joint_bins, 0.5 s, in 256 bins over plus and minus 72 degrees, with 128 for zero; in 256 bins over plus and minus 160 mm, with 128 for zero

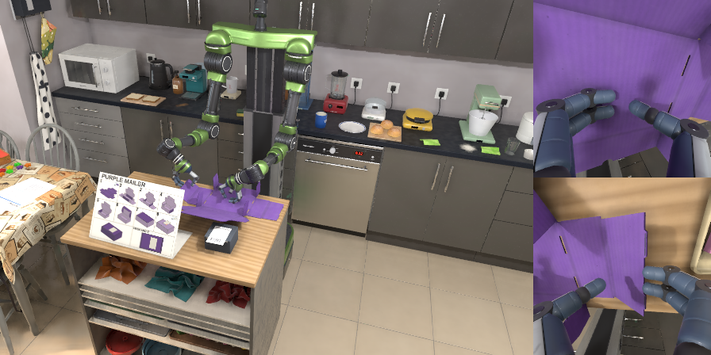R joints 15 11 90 51 -108 89, 515 -234 50, 0 16 -99, 0 -99 -16, 45, tips 0 -29 130, 12 33 131, -12 33 131. L joints -12 9 82 59 -80 97, 509 -15 10, 1 -34 -94, 1 -94 34, 17, tips 0 17 130, 12 -17 131, -12 -17 132. Torso joints 728. Base. Camera 2192 638 1249, -82 -22 -52, -28 96 4

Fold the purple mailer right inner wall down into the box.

123 127 132 129 130 133 64 128 128 128 128 126 129 128 127 129 128 128 128 128 128 128 39 128 128 128 128 129 128 128 129 127 128 128 128 128
